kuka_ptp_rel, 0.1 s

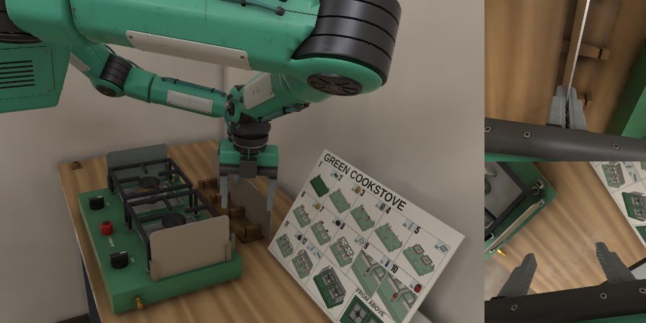R joints 86 46 -120 120 -111 63 -158, 440 -210 251, -1 0 -100, 84 -54 -1, 80. L joints 41 20 -60 71 45 -82 -51, 612 139 108, 0 0 -100, -100 5 0, 2. Torso joints 926. Base. Camera 32 -901 717, 45 79 -42, 87 -48 3

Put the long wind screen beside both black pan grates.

L: PTP_REL {A1 0.22, A2 0.22, A3 0.15, A4 1.03, A5 0.13, A6 -0.87, A7 0.45}
L: GRIP(0.0)
